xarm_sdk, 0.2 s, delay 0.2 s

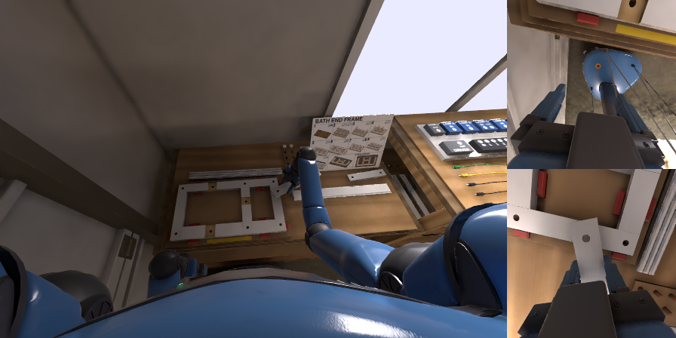R 515 -201 887, -10 23 -97, 92 40 0, 44. L 175 219 924, 0 0 -100, 0 -100 0, 94. Base. Head -4 56. Camera 101 -6 1682, 56 -4 -83, -7 -100 0
right.set_servo_cartesian([515.3, -200.6, 887.5, 179.8, -14.4, 113.8])
right.set_gripper_position(402)
left.set_servo_cartesian([174.6, 219.5, 924.4, 180.0, -0.1, 0.1])
left.set_gripper_position(850)
base.move(0.0, 0.0, 0.0)
head.move(-4.2, 56.0)

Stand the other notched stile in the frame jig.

right.set_servo_cartesian([485.6, -107.9, 890.0, 179.8, -14.8, 129.2])
right.set_gripper_position(312)
left.set_servo_cartesian([174.4, 219.6, 924.4, 179.9, -0.1, 0.2])
base.move(-0.1, 0.1, 0.0)
